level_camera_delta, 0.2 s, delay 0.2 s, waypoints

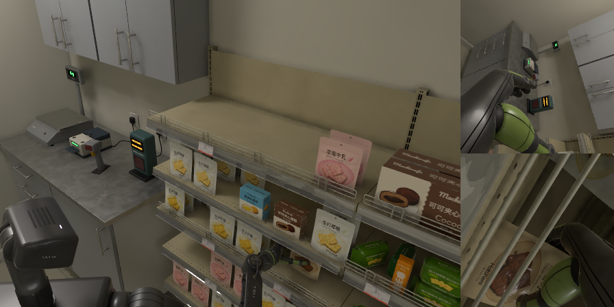R 272 965 1016, 99 14 1, -1 0 100, 74, tips 15 2 125, 21 91 125, 4 91 125, -12 94 122, -28 95 107. L -740 552 805, 62 -12 77, 73 -28 -63, 96, tips 15 12 123, 21 -106 124, 4 -106 125, -13 -107 122, -28 -104 102. Camera 1991, 0 48 88, 100 -1 0

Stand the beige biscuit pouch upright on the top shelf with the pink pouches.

R501500501500500500481t502517502i503494502m498496502r500501500l500501500 L501500500
